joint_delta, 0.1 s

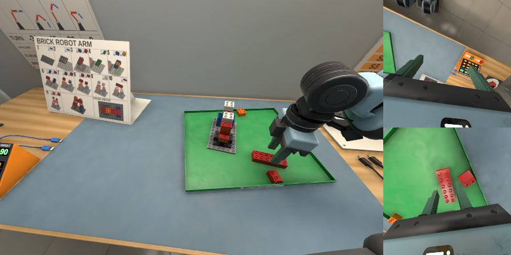R joints 133 62 -87 126 98 -95 -4, 430 -268 51, 0 0 -100, -93 36 0, 41. L joints 49 136 20 110 -35 100 -151, 334 350 319, 0 0 -100, 0 100 0, 110. Torso joints 250. Base. Head -5 45. Camera 242 -7 369, 70 -6 -71, -9 -100 0

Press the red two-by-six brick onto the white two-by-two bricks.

R498500499500498501500500 B500500500
